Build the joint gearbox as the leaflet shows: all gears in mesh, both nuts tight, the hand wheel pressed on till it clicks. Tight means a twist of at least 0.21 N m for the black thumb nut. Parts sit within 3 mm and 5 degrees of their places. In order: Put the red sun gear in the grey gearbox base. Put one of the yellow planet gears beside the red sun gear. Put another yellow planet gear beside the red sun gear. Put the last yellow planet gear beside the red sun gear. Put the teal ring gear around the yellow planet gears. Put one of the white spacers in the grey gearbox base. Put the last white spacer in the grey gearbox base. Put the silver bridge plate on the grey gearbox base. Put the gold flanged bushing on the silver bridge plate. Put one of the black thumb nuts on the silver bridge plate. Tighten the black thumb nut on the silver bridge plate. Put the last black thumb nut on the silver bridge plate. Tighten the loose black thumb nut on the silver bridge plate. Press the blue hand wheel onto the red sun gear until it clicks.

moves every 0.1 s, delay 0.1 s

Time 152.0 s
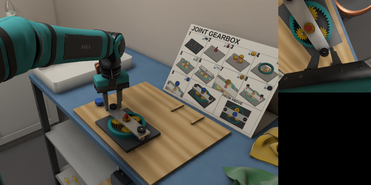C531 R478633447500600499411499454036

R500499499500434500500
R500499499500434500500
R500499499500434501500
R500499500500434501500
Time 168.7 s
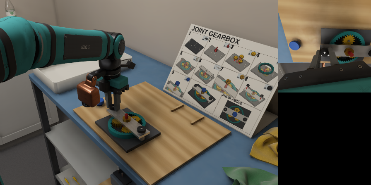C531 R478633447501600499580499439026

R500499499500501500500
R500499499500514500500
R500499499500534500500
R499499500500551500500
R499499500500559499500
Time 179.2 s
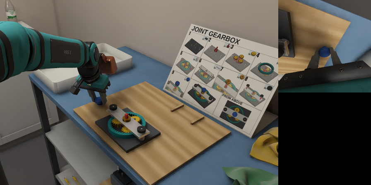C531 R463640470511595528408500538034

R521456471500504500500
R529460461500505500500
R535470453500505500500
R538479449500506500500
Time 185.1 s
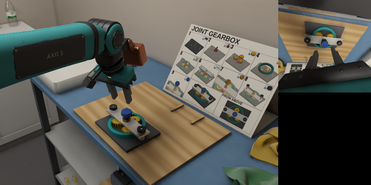C531 R487609425515595526414500551053

R480465465499500500540
R483471470500500500528
R489478480
R494484489
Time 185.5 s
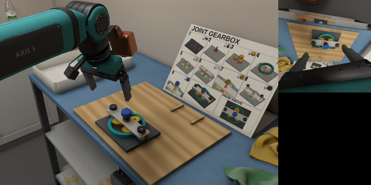C531 R480597414515595526414500551110

R497491495
hold
hold
R500499500
hold
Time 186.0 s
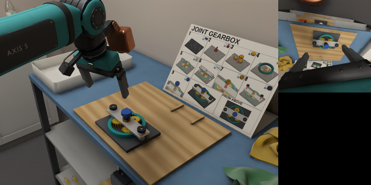C531 R479594412515595526414500551110

hold
hold
hold
hold
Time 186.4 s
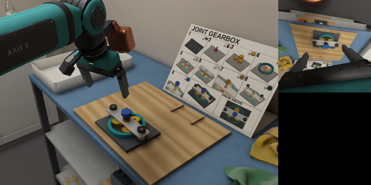C531 R479594412515595526414500551110

hold
hold
hold
hold
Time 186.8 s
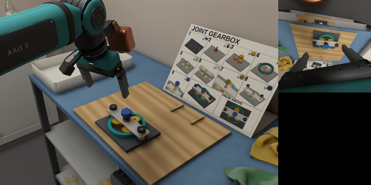C531 R479594412515595526414500551110

hold
hold
hold
hold
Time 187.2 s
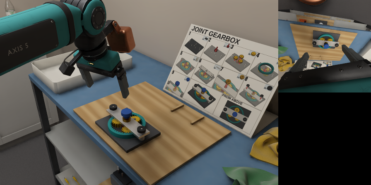C531 R479594412515595526414500551110

done
